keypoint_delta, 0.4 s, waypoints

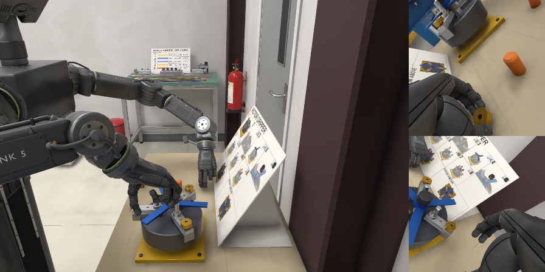R -101 331 456, 0 100 0, 90 0 44, 51, tips 13 7 104, 20 71 105, 5 71 105, -8 34 55, -18 33 50. L -9 527 860, 0 100 0, -1 0 100, 20, tips 13 -22 104, 20 -55 105, 5 -54 105, -9 -34 54, -18 -33 49. Base. Camera 542, 0 38 93, 100 1 0

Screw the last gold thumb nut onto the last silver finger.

R500500500496500498504500502t499500500i500500500m500501499l501500499 L477448475499500484499500516t500487497i499506499m500508497r500500497l501500497 B500500500
